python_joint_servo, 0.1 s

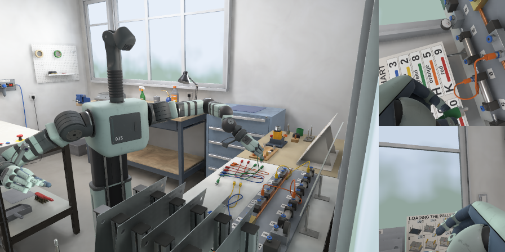R joints 147 124 58 120 37 -10 -53, 448 -387 320, 57 72 -41, 81 -38 46, 17, tips 13 19 105, 13 60 105, 5 37 62, -8 34 55. L joints 110 89 72 117 44 36 -119, 505 463 201, 33 63 -70, -90 44 -3, 1, tips 13 -30 104, 13 -51 105, 6 -38 53, -8 -37 47. Torso joints 790. Base. Camera 1168 -483 632, -75 61 -25, 63 78 -1
right.servo_j([2.566, 2.167, 1.014, 2.101, 0.639, -0.175, -0.930])
right.gripper.move(0.017)
right.move_thumb(0.013, 0.019, 0.105)
right.move_index(0.013, 0.060, 0.105)
right.move_middle(0.005, 0.037, 0.062)
right.move_ring(-0.008, 0.034, 0.055)
left.servo_j([1.914, 1.545, 1.253, 2.043, 0.769, 0.627, -2.071])
left.gripper.move(0.001)
left.move_thumb(0.013, -0.030, 0.104)
left.move_index(0.013, -0.051, 0.105)
left.move_middle(0.006, -0.038, 0.053)
left.move_ring(-0.008, -0.037, 0.047)
torso.move(0.790)
base.move(0.000, 0.000, 0.000)

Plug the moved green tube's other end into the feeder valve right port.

right.servo_j([2.565, 2.170, 1.017, 2.103, 0.641, -0.176, -0.930])
right.move_thumb(0.012, 0.019, 0.104)
right.move_middle(0.005, 0.036, 0.062)
right.move_ring(-0.008, 0.034, 0.054)
left.servo_j([1.804, 1.455, 1.142, 1.928, 0.525, 0.674, -2.158])
left.gripper.move(0.000)
left.move_thumb(0.014, -0.047, 0.098)
left.move_index(0.016, -0.034, 0.099)
left.move_middle(0.006, -0.037, 0.053)
left.move_ring(-0.008, -0.036, 0.047)
